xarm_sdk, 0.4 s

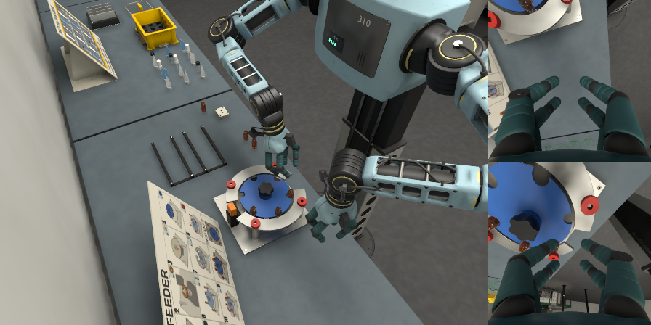R 309 44 995, -15 31 -94, -89 -45 -1, 32, tips 18 -24 131, 19 24 131, -19 24 131, -19 -24 131. L 352 281 1031, 0 0 -100, -95 31 0, 28, tips 19 22 131, 19 -22 132, -19 -22 131, -19 22 131. Base. Camera 718 538 1753, -31 -57 -76, -87 50 -2
right.set_servo_cartesian([309.3, 43.5, 995.3, -179.6, 19.8, -63.1])
right.set_gripper_position(242)
right.move_thumb(18.4, -23.9, 130.9)
right.move_index(18.6, 24.1, 131.4)
right.move_middle(-18.6, 24.1, 130.9)
right.move_ring(-18.6, -23.7, 131.4)
left.set_servo_cartesian([351.6, 280.7, 1030.9, 179.8, -0.2, -108.0])
left.set_gripper_position(214)
left.move_thumb(18.9, 22.1, 131.1)
left.move_index(18.6, -22.2, 131.7)
left.move_middle(-18.6, -21.7, 131.5)
left.move_ring(-18.6, 21.7, 131.4)
base.move(0.0, 0.0, 0.0)

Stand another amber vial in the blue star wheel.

right.set_servo_cartesian([295.4, -31.1, 993.1, -179.9, 19.9, -57.6])
right.set_gripper_position(244)
right.move_thumb(18.4, -24.0, 130.9)
right.move_index(18.6, 24.4, 131.5)
right.move_middle(-18.6, 24.4, 130.9)
right.move_ring(-18.6, -23.8, 131.3)
left.set_servo_cartesian([351.5, 281.0, 1030.9, 179.7, -0.1, -108.0])
left.set_gripper_position(217)
left.move_thumb(18.9, 21.9, 131.1)
left.move_index(18.6, -23.1, 131.6)
left.move_middle(-18.6, -21.4, 131.4)
left.move_ring(-18.6, 21.2, 131.4)
base.move(0.1, 0.1, 0.0)
